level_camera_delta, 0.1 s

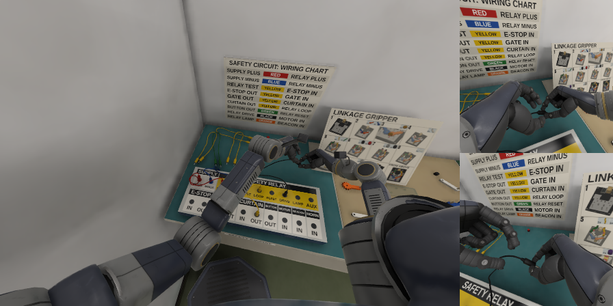R 304 586 406, -66 74 13, 20 0 98, 1, tips 15 35 124, 16 58 126, 6 45 63, -10 43 56, -22 41 51. L 260 520 393, 63 77 -13, -20 0 -98, 24, tips 15 -28 124, 24 -67 125, 6 -67 126, -10 -41 66, -21 -39 59. Base. Head -11 52. Camera 707, 0 78 62, 100 0 0

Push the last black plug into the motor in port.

R500500500500500500499t502510497i501490497m500500500r500499500l501500500 L500500500500500500501t500500500i500500500m500500500r500501500l500500500 B500500500 E500500
